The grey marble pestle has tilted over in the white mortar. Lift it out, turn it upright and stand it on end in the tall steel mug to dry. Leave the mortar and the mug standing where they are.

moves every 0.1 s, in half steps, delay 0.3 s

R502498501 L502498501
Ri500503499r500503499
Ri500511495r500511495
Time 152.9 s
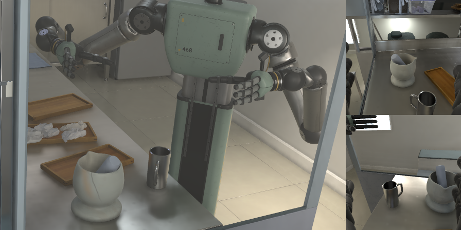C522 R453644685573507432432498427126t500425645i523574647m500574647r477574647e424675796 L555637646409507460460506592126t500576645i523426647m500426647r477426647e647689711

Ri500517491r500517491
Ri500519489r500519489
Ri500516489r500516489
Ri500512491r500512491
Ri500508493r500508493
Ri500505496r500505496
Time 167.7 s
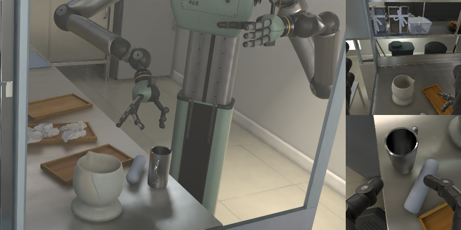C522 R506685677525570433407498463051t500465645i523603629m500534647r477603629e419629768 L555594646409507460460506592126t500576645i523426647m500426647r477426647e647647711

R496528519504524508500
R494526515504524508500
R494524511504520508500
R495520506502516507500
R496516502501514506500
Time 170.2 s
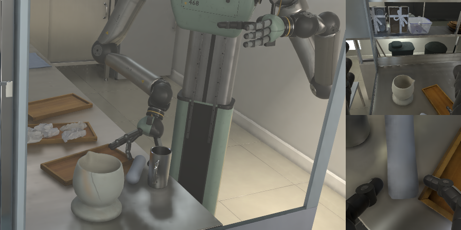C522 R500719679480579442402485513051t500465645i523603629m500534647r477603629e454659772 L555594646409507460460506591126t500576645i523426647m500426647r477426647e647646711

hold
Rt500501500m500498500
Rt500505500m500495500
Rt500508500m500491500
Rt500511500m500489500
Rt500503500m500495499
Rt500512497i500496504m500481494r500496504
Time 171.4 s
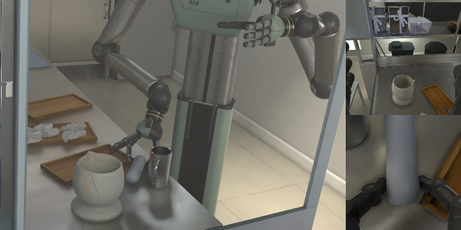C522 R500721678481579442402486513034t500473645i523600632m500524646r477600632e455659773 L555594646409507460460506592126t500576645i523426647m500426647r477426647e647646711

hold
Rt500521493i500496503m500467486r500496503
Rt500515496i500494504m500476492r500494504
Rt500514496i500495503m500478493r500495503
Ri500499500r500499500
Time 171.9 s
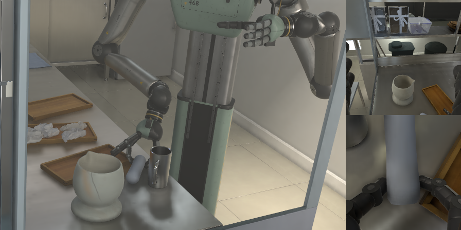C522 R500721678481579442402486513033t500474644i523590639m500524646r477590639e455659773 L555594646409507460460506591126t500576645i523426647m500426647r477426647e647646711

Ri500501499r500501499
R499496502i500499500r500499500
Ri500496502r500496502
R500496500
Ri500496502r500496502
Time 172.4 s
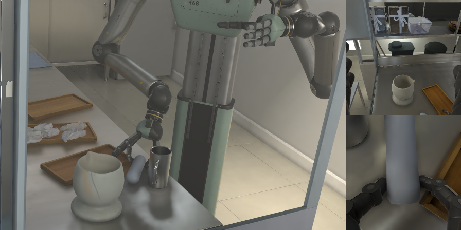C522 R500721678481579442402486513034t500473644i523586641m500525646r477586641e455659773 L555594646409507460460506592126t500576645i523426647m500426647r477426647e647646711

hold
hold
R502482501500500497500i500497501r500497501
R501466498499500494500
R500454497497500488500
R497444490496500482500t500516495i500499500m500475491r500499500e479490532
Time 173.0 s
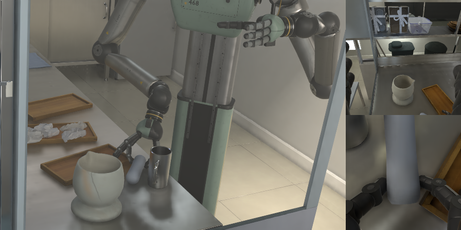C522 R500720678481579442402486513034t500473644i523581644m500525646r477581644e455659773 L555594646409507460460506591126t500576645i523426647m500426647r477426647e647646711

R493432480492500484500t500519494m500471488e481490526
R490426470486498489500t500522492m500467485e487494510
R494430458481498496500t500525490m500463482e492496491
R494434451480500500500t500527489m500459479e493496472
R494432451479500502500t500530487m500456475e494496465
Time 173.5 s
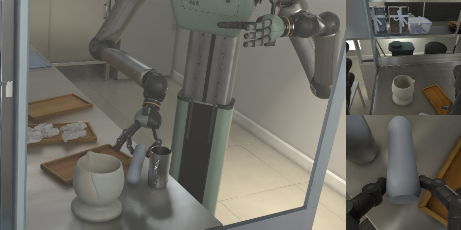C522 R499707674489579439401497513033t500473644i523578645m500524646r477578645e451657777 L555594646409507460460506592126t500576645i523426647m500426647r477426647e647646711

R494428458478500503500e492496467
R496422469480500503500m500457476e492494467
R497422478486500502500t500518493m500483492e494494468
R498422486492500501500t500490505i500520489m500521511r500520489e497494460
R498418489494500501500e498492449
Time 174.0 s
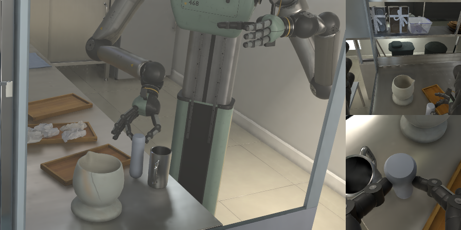C522 R497688661490566426401500513000t500487640i523578645m500501637r477578645e448656771 L555594646409507460460506592126t500576645i523426647m500426647r477426647e647647711

R499426494i500517489r500517489
R500432497i500508494r500508494e508486423
R511438496498498499500i500504496r500504496e564518445
R511460498i500504496r500504496e649566514
R502476504i500504497r500504497e698572556
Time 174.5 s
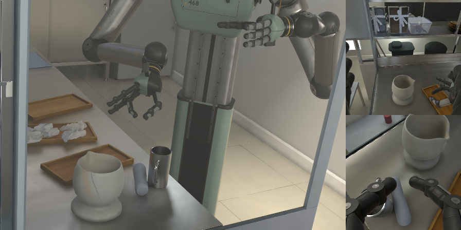C522 R497667657490560421401500512019t500481644i523597634m500517646r477597634e447653760 L555594646409507460460506591126t500576645i523426647m500426647r477426647e647647711

R493488510503504502500e670544547
R491496508e590514520
Re526504505
hold
hold
